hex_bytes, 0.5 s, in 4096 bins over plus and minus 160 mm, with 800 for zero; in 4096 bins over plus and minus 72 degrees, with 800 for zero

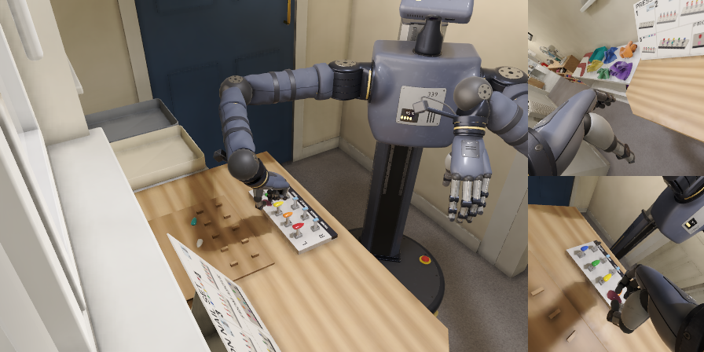R -3 767 909, -1 100 -1, 66 1 75, 5, tips 17 31 106, 18 59 108, 6 44 68, -10 42 60, -21 40 54. L 391 597 720, 0 100 0, 18 0 98, 96, tips 15 12 123, 21 -106 124, 4 -106 125, -13 -107 122, -28 -104 102. Base. Camera 873, -1 59 81, 100 2 0

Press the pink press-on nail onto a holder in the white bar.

6E28E77FA7FC7FD5ADF80800800800800800800800800800800800800800800800800800800800800800000800800800800800800800800800800800800800800800800800800
